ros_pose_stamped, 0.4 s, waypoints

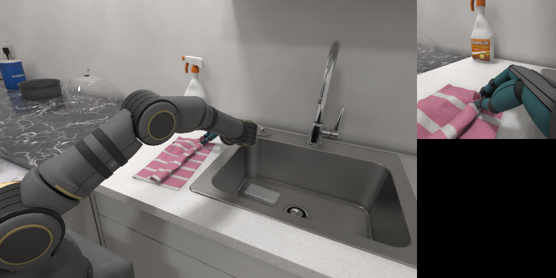R 625 -28 933, -7 75 -66, 96 22 16, 0, tips 11 29 105, 18 39 105, 4 39 106. Camera -71 -386 1313, 81 40 -43, 45 -89 2
pose: {position: {x: 0.6247, y: -0.0276, z: 0.9326}, orientation: {x: -0.540, y: -0.732, z: -0.311, w: 0.275}}
gripper: {position: 0.0000}
thumb: {thumb_x: 0.0111, thumb_y: 0.0292, thumb_z: 0.1048}
index: {index_x: 0.0180, index_y: 0.0392, index_z: 0.1045}
middle: {middle_x: 0.0036, middle_y: 0.0392, middle_z: 0.1056}

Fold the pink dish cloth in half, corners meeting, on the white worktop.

pose: {position: {x: 0.6154, y: -0.0404, z: 0.9694}, orientation: {x: -0.539, y: -0.735, z: -0.306, w: 0.275}}
gripper: {position: 0.0269}
thumb: {thumb_x: 0.0135, thumb_y: 0.0183, thumb_z: 0.1037}
index: {index_x: 0.0173, index_y: 0.0613, index_z: 0.1043}
middle: {middle_x: 0.0039, middle_y: 0.0587, middle_z: 0.1049}
